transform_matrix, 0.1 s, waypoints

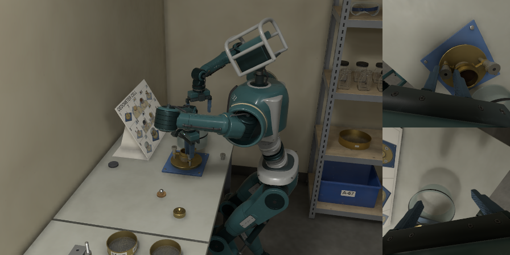R 369 -234 140, 0 0 -100, -75 -66 0, 110. L 308 114 88, 0 0 -100, 72 -69 0, 32. Base. Camera -175 1576 989, 28 -85 -45, -95 -30 -1
right matrix: 0.656 -0.755 -0.001 0.369 -0.755 -0.656 0.002 -0.234 -0.002 -0.001 -1.000 0.140; gripper: 0.110
left matrix: 0.694 0.720 -0.001 0.308 0.720 -0.694 -0.003 0.114 -0.003 0.001 -1.000 0.088; gripper: 0.032
base: 0.000 0.000 0.000

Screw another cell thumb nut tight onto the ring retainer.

right matrix: 0.664 -0.748 0.000 0.369 -0.748 -0.664 0.001 -0.235 -0.001 -0.001 -1.000 0.141
left matrix: 0.769 0.640 -0.001 0.308 0.640 -0.769 -0.001 0.114 -0.002 0.000 -1.000 0.088; gripper: 0.000
